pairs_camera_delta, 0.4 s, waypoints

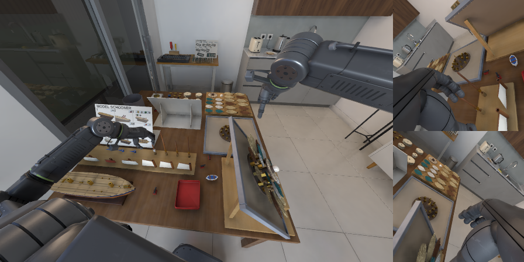R 221 -82 453, 0 72 69, 35 -65 68, 81, tips 13 -10 103, 18 89 104, 3 89 105, -11 90 102, -24 88 86. L -232 63 613, 10 66 75, -84 46 -30, 41, tips 13 -12 105, 20 -65 106, 5 -66 105, -9 -34 56, -18 -32 50. Base. Camera 1515, 0 -72 -69

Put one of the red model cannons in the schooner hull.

R: position x=+0 y=+0 z=+0 rotation rx=+0.1 ry=+0.0 rz=+0.0 | L: position x=-2 y=+109 z=+46 rotation rx=-1.3 ry=+10.7 rz=+14.9 grip=-17 thumb thumb_x=+1 thumb_y=-14 thumb_z=-2 index index_x=+0 index_y=+8 index_z=-1 middle middle_x=+0 middle_y=+9 middle_z=-1 ring ring_x=+0 ring_y=+0 ring_z=-1 little little_x=+0 little_y=-1 little_z=-1 | base forward=+0 left=+0 turn_left=+0.0
